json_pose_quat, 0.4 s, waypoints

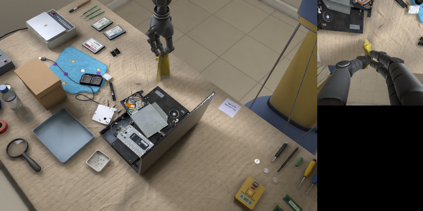R 583 -516 162, 2 2 -100, 3 -100 -2, 0, tips 0 -9 177, 15 8 179, -15 9 179. Camera 1180 73 1009, -39 -39 -83, -71 70 0
{"arm": {"position": [0.583, -0.516, 0.162], "rotation": [0.011, -1.000, -0.016, -0.009], "gripper": 0.000, "thumb": [0.000, -0.009, 0.177], "index": [0.015, 0.008, 0.179], "middle": [-0.015, 0.009, 0.179]}}

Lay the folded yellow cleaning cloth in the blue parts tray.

{"arm": {"position": [0.647, -0.508, 0.195], "rotation": [0.015, -1.000, -0.018, 0.000], "thumb": [0.000, 0.003, 0.172], "index": [0.015, -0.002, 0.175], "middle": [-0.015, 0.001, 0.175]}}
